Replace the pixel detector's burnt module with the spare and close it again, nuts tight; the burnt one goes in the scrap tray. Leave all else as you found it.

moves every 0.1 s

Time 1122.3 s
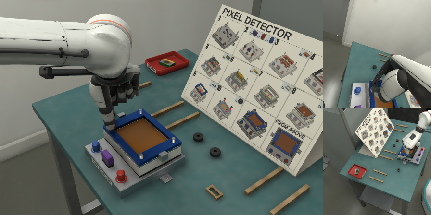C536 R466627417499600499495501600009t520545676i522588678m510562593r486558583l470558575e393540327

R500499499501531499500t503509498m500501496l500501497
R499499499501529499500r499502498
R499499499500527498500m499502498r499502498l500501499
R500499499500524498500
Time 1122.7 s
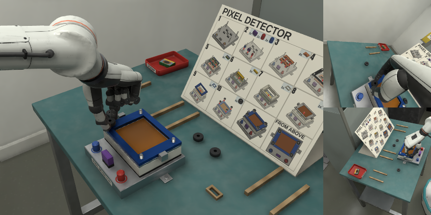C536 R466627417499600499537501593010t520545676i522588678m509564589r486560580l469559573e384542318

R500499499500523499500
R499500499500523499500
R499500500500522499500
R499500500500521499500
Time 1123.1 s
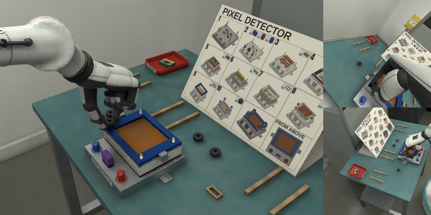C536 R466627417499600500566501575010t521545676i522588678m509564589r486560580l469559572e382544312

R499500500500521499500
R500500500500522499500
R500500500499523500500
R500500500499526500500
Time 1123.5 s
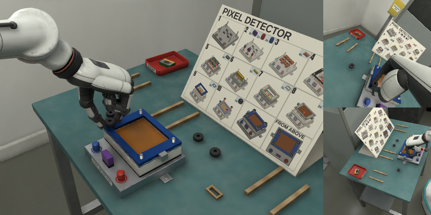C536 R466627417499600500588501548010t521545676i522588678m509564589r486560580l469559572e385544310

R501500500499529499500
R500500500499531499500
R500500500499531499500
R500500500499532500500
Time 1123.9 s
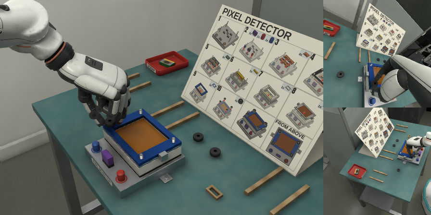C536 R467627417500600501600500509010t521545676i522588678m509564589r486560580l469559572e393542315

R501501500499532500500
R501501500499531500500
R501500500499531500500
R501500500499532501500
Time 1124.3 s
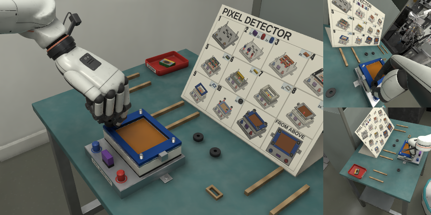C536 R467627417500600501590500457010t520544676i522587678m509564589r486560580l469559572e399540329

R501500500499532501500t504510498i501492498r500501499
R501501500499532501500
R501501500499532501500
R501500500499532500500
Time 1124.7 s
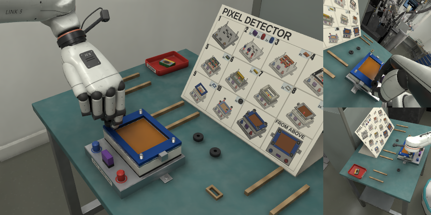C536 R467627417500600501559501419010t521544676i522587678m509564589r486561579l469560572e405541344

R501500500499532500500
R501500500499526501500
R502500499499519501500
R502500499500511501500
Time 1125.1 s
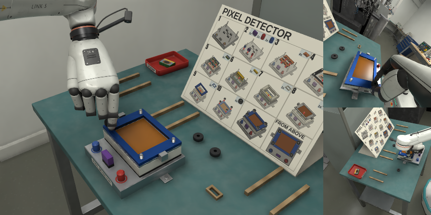C536 R467627417500600500530500405010t521545676i522588678m509564589r486561579l469560572e410543354

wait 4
Rt502505499i500495499
Rt500501500i500499500
Rt500499500i500501500
Rt500498500i500501500
Rt501498500i500502500
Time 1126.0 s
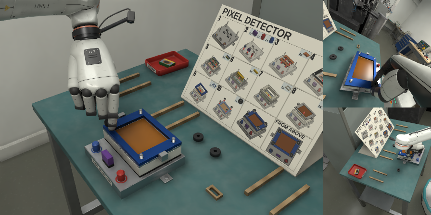C536 R467627417500600501527501404012t520543677i522589678m509564589r486561579l469560572e411543355

Rt501498500i500503500
Rt501494500i500506500m500500503r500499502l500499502
Rm500498509r500497509l501497507
Ri499504500m500496509r500499507l500498505
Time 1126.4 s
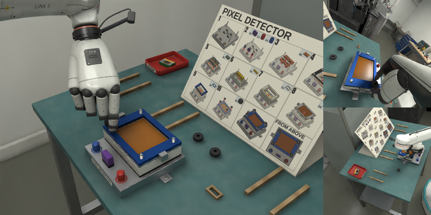C536 R467627417500600501527501404020t521537677i522595678m509563593r486559583l469558575e411543355

Rm500500507r500499503l501498507
R500500499500495500500m500502506r500500503l501499506
R500500499500485500500m500502505l501498504
R500499498500474500500m500500503r500500503l500500502
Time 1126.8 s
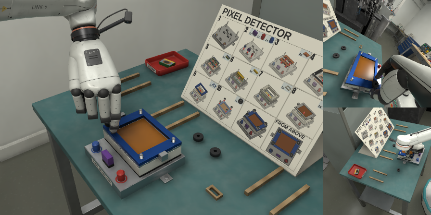C536 R467627417499600500537500407022t521536677i521597678m509563602r486558589l470555583e409543353

R499499498500461499500m500500502r500500503l500500501
R499499499500453499500m500499502r500500503
R499499499501450500500r500499502
R500498499501451500500m500500502r500499502
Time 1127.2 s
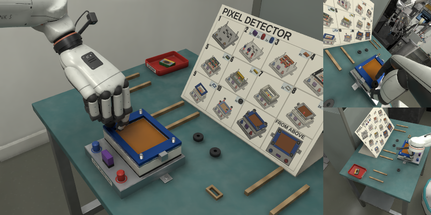C536 R467628417499600499586501449022t521536677i521597678m509562604r486558592l469555584e401540335

R500498499501451499500
R499498499501453499500
R499498499502459500500
R500498498502463500500
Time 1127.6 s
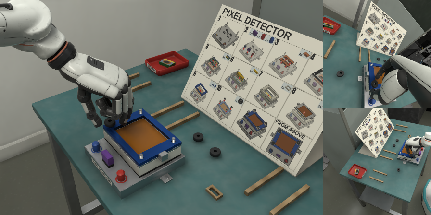C536 R467627417499600498599501517022t521536677i521597678m509562605r486557594l469555584e392542316

R500499498502468500500
R500499499502474499500
R500499499502478499500
R500499499501478500500
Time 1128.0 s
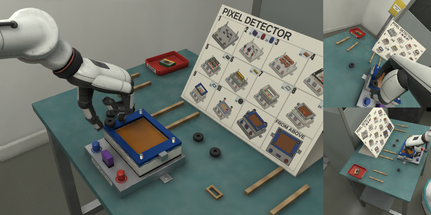C536 R467627417500600498583501556022t521536677i521597678m509562606r486557594l469555584e385544310

R501499499501478501500
R501499500501479500500
R500499499501479500500
R500500499501479501500
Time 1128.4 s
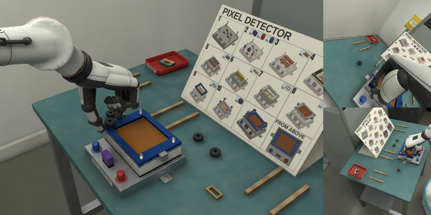C536 R466627417501600498559501580022t521536677i521597678m509562606r486557594l469555584e382544313

R500500499501479501500
R500500500501478501500
R500499500501476501500
R501499500501475501500
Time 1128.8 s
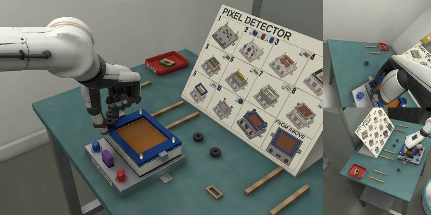C536 R466627417501600499528501596022t521536677i521597678m509562606r486557594l469555584e384542319

R501500500501475501500
R500500500500471502500
R500499500500467502500
R501499500500465501500
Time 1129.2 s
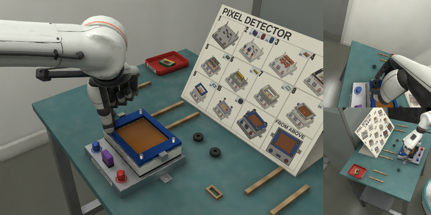C536 R466627416502600500484501599022t521536677i521597678m509562606r486557594l469555584e393540327

R501500500500469501500
R501500500499475502500
R501500500499486502500
hold
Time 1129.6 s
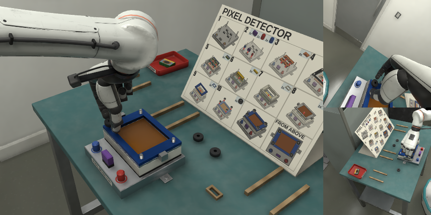C536 R467627417502600500450501586022t521536677i521597678m509562606r486557594l469555584e404540334

hold
Rt500503500i500496500
Rt500505500i500494500
Ri500494500
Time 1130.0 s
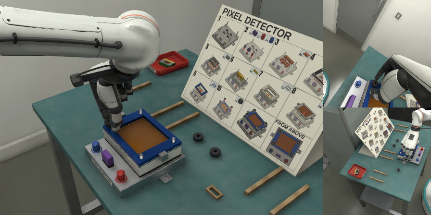C536 R467627417501600500449501586018t521539677i521594678m509562606r486557594l469555584e404540335

Rt500504500i500494500
Rt500504500i501494500
Rt500504500i500498499
Rt500504500i500499499
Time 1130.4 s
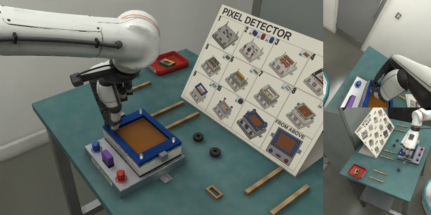C536 R466627417501600500449501586011t521544677i522590678m509562606r486557594l469555584e404540335

Rt500501500i501494499m500500499
Rt500504498i501489498m500499497r500500497l501500498
Rt501508498i502486497m500499495r500500496l501501496
R500500499500501500500t501509497m500500495r500500496
R500500499500506500500m500500495r500500496l501501496
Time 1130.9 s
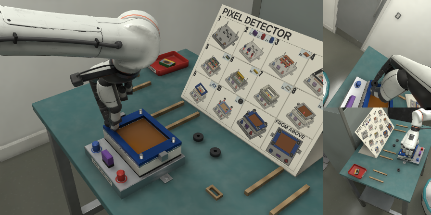C536 R466627417501600500450500586009t522544676i522588679m509562602r486557590l470556581e404540335

R500500498500513500500m500500496r500500496l501501497
R500500498500522500500m500500496r500501496l501501497
R500500498500529499500m500500496r500501496l500501497
R500500498500532499500t502509498m500500496r499501496l500501497
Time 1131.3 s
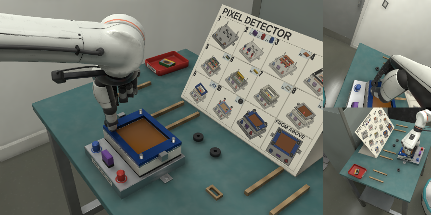C536 R467628417500600499473501596009t521544676i522588679m510562596r486558585l470557577e396540329

R499500498500532499500m500500496r499501496l500501497
R499500499501530499500m500500496l500501497
R499500499501527498500m500501497r500502498l500501498
R500500499500526499500
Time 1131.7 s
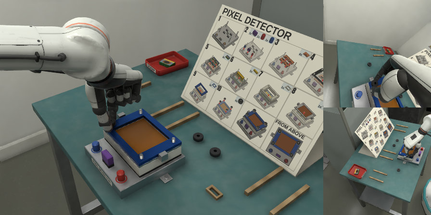C536 R467628417499600499524501597010t520544676i522588679m510563591r486559581l469559573e386542321

R500500499500524499500t503509498m499501498r500502498
R500500499500523499500
R499500499500522499500
R499500499500521499500
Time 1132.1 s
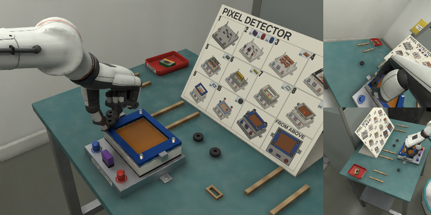C536 R467628417499600499553501585010t521544676i522587679m509564589r486561579l469559572e382544314

R500500499500521499500
R499500499499522499500
R499500500499522499500
R500500500499523499500
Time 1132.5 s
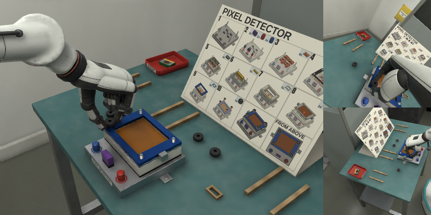C536 R467627417499600500577501563010t521544676i522587679m509564589r486561579l469559572e384544310

R500500500499526500500
R499500500500529500500
R500500500500531499500
R500500501499532499500
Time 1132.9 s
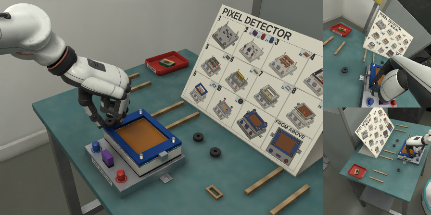C536 R467627417500600501598500521010t521544676i522587678m509564589r486561579l469559572e391542313

R500501502498532500500
R501501501499531501500
R501501501499531501500
R500501501499531500500t505510498i501491497
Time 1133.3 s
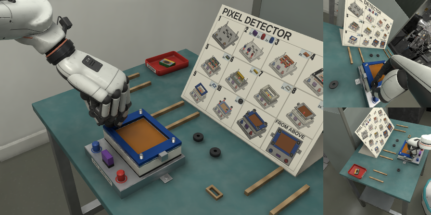C536 R467628417500600501596501473010t520543676i522586678m509563589r486561579l469559572e398540326

R501501501499532500500
R501501501499532501500
R501501501499532501500
R501501500499532501500
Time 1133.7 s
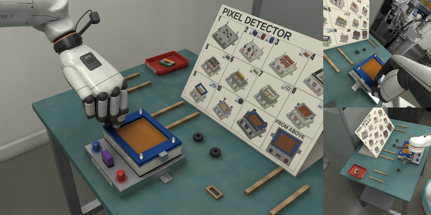C536 R467628417500600501573501431010t521543676i522586678m509563589r486561579l469559572e403540341

R501501500499532500500
R501500500499531500500
R501500500499526501500
R501500500500519501500
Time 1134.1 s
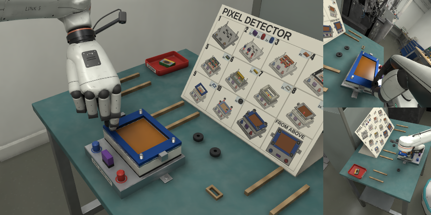C536 R467628417500600500536500407010t521544676i522586678m509563589r486561579l469559572e409543353

R501500500500511501500
hold
hold
hold
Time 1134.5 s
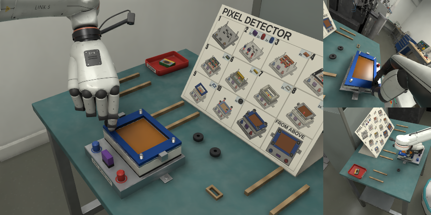C536 R467628417500600500527500404010t521544676i522587678m509563589r486561579l469559572e411543355

hold
Rt503506499i501495499
R501498499t500501500i500499500
Rt500499500i500501500
Rt500499500i499501500
R501499499500495499500t501498500i500502500
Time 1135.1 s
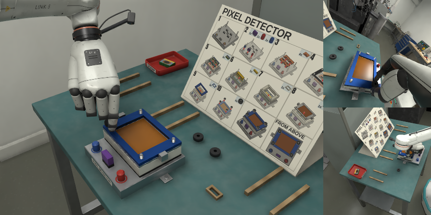C536 R467627417500600500527500404012t521542677i522588678m509563589r486561579l469559572e411543355

R500499499500486500500t501498500i500502500
R499499499500474500500t501494500i500507500m500500503r500498503l500499502
R499498499501461500500t500495500m500498510r500497509l501497507
R499498499501453500500t500497500m500499507r500499507l500498505
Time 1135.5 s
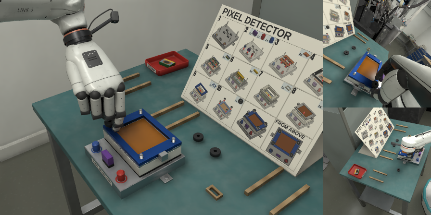C536 R467627417499600500561500421020t521537677i522595678m509562593r486558584l469558575e406541346

R499498499501451500500m500499510r500499504l501497505
R499499499501451499500m500500507r500500503l501498504
R499499499501451499500m500500507l501498504
R500498498501453499500r500500503l501500503
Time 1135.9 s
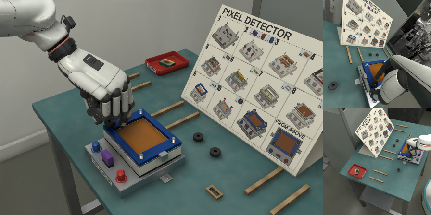C536 R467628417499600498599501485021t521536677i522596679m509561603r486558589l470555582e397540324

R500498498502459500500r500500503
R499499498502463500500r500500503l500501502
R499499499502469499500r500499502
R500499499502474500500i499500499
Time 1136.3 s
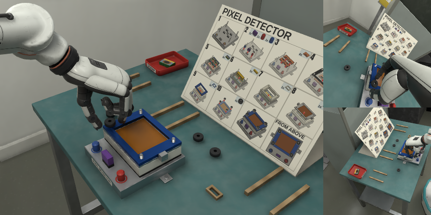C536 R467628417499600498593501536021t521536677i522596679m509561605r486558593l470555584e388543311

R500499499501477500500
R501499499501478500500
R500499499502478500500
R501499499502479500500
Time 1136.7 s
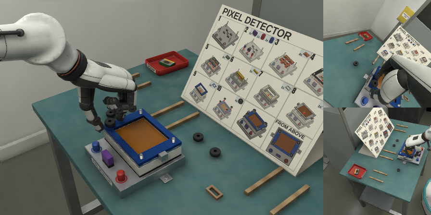C536 R466627417500600498572501570021t521536677i521596678m509562605r486557593l470555584e383544311

R501499499501479500500
R501500500501479501500
R500500500501479501500
R501499500501479501500
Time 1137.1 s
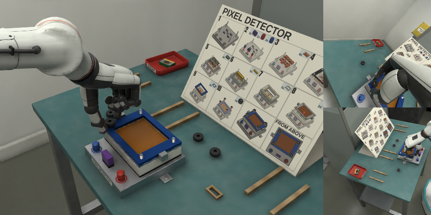C536 R466627417501600499546501589021t521536677i521596678m509562605r486557593l470555584e382543315

R501499500500477501500
R501499500500475501500
R500500500501475501500
R500500500501472502500
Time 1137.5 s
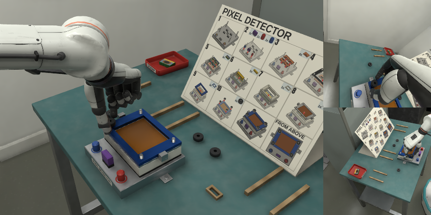C536 R467627417502600499510501599021t521536677i521596678m509562605r486557593l470555584e387541322

R500500500500468502500
R500500500499465501500
R500500500499468501500
R500499500500474502500
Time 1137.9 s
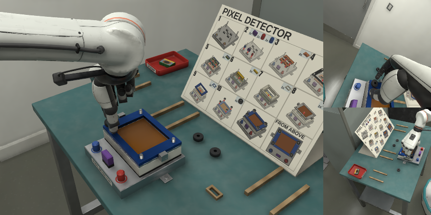C536 R466627417503600500461501592021t521536677i521596678m509562605r486557593l470555584e400540332

R500499499500485502500
R500500499499495502500
hold
Rt500502500
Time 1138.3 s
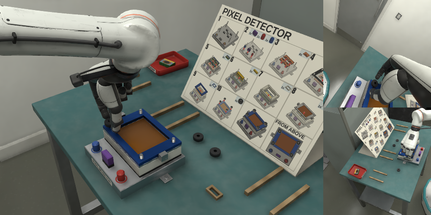C536 R466627417501600500449501586021t521536677i521596678m509562605r486557593l470555584e404540335

Rt500505500i500497501
Rt500505500
Rt500505500i500495500
Rt500504500i500493500
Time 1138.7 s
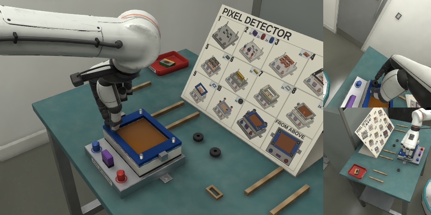C536 R466627416501600500449501586015t521541677i522594679m509562605r486557593l470555584e404540335

Rt500504500i500493500
Rt500504500i500499500
Rt500502499i501494498
Rt501510497i502487496m500500497r500501497l500500498
Rt501517495i503480494m500499495r500500496l501500496
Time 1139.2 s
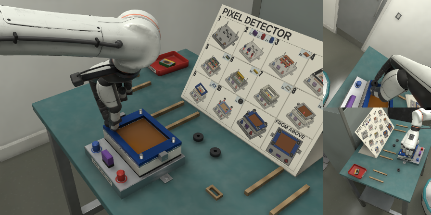C536 R466627417500600500449501586010t522545676i522589678m509562604r486557593l470555584e405540335

Rt501519494i503478493m500500495r500500496l501501496
Rm500500495r500500496l501501496
Rm500500496r500500496l501501496
Rm500500496r500501496
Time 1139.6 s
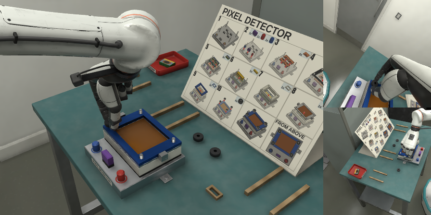C536 R466627417500600500449501586008t521546676i522589678m509562598r486557587l470556579e405540335

Rm500500496r499501496l500501497
Rm500500496r499501496l500501497
R500500499500504500500m500500496r500501496l500501497
R500500499500509500500m500501496r500501497l500501497
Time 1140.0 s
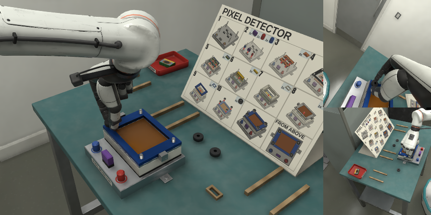C536 R466627417500600499451501587008t521546676i522588678m509562593r486558582l470558574e404540335

R500499499500513500500
R500499499500517500500t503518495m500502498r499502499l499501499
R500500499500520499500
R500500499501520499500
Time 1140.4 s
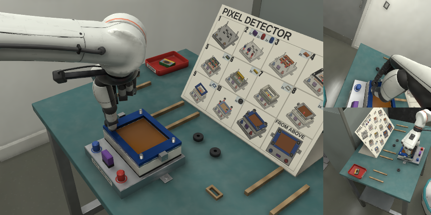C536 R466627417499600499471501596009t520546676i522588678m510564590r486560580l469559572e397540330

R500500499501520499500
R501500499500520499500
R500499499500520499500
R500500500500520499500
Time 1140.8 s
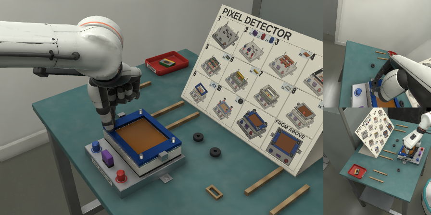C536 R466627417499600499505501600009t520546676i522588678m510564589r485560580l468559572e389541324

R500500500501520499500
R500499499501520499500t504519494i503481494r500501499l501500500
R499499499500520499500
R500500500500520499500
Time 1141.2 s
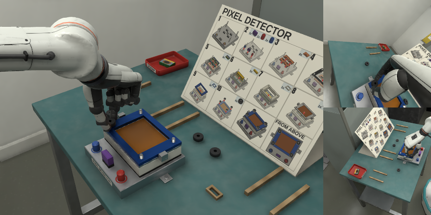C536 R466627417499600499536501593009t520545676i522588678m510564589r486561579l469559572e384542318

R500499499500520499500
R500499499500520499500
R500500500500519499500
R500499500500519499500
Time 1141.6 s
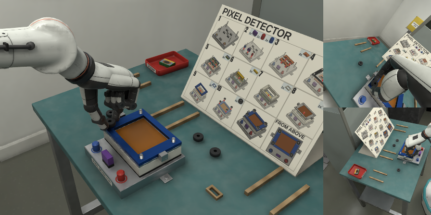C536 R466627417499600500562501578009t521545676i522587678m510564589r486561579l469559572e382544312

R500499500499520500500
R500499500499521500500
R501500499500520499500
R501500499500520499500
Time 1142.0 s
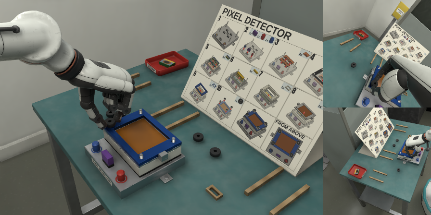C536 R466627417499600500581501559009t521546676i522587678m510564589r486561579l469559572e385544310

R501499500499520500500t505519494
R501499500499520500500
R501499500500520500500
R500499500500520500500
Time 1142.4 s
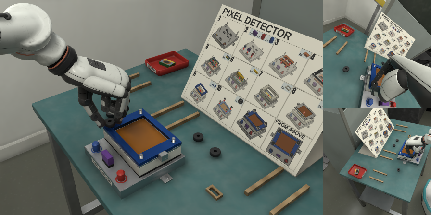C536 R467627417500600500596500528009t522545676i522587678m510564589r486561579l469559572e390543312

R500499500499520500500
R501499500499520500500
R501499500499520500500
R500499500499520500500
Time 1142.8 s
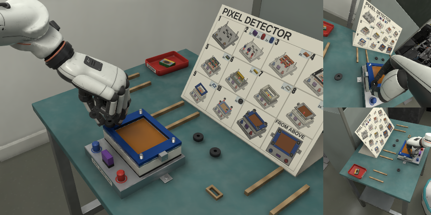C536 R467627417500600501600500497009t522545676i522587678m510564589r486561579l469559572e395541318

R501500499499520500500
R501500499499520501500
R501500499500520501500
R501500500499520501500
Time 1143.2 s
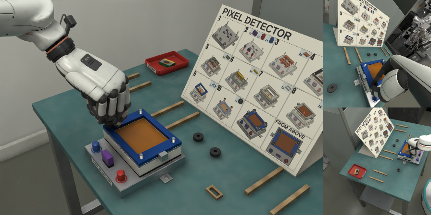C536 R467627417500600501594500467009t522544676i522586678m510564589r486561579l469559572e398540327

R501500500499520501500
R501500500499520500500
R501500500500520500500
R501500500500520501500
